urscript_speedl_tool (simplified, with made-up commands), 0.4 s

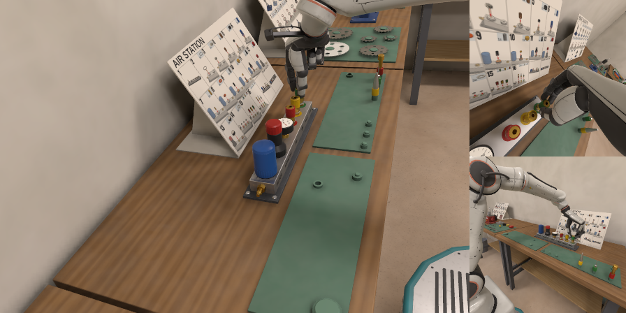R 116 506 1001, -1 100 0, -9 0 100, 17, tips 21 47 176, 34 85 178, 8 85 177, -14 60 79, -31 59 72. Base. Camera 598, -8 58 81, 99 13 0

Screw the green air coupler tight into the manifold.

speedl(in_tool([-0.002, 0.002, -0.001, 0.00, 0.00, 0.06]), a=5)
rq_move(211)
set_thumb([-0.001, -0.014, 0.002])
set_index([0.001, 0.013, 0.002])
set_middle([0.000, 0.012, 0.002])
set_ring([0.000, 0.000, 0.000])
set_little([0.000, 0.000, 0.000])
set_base([0.000, 0.000, 0.000])
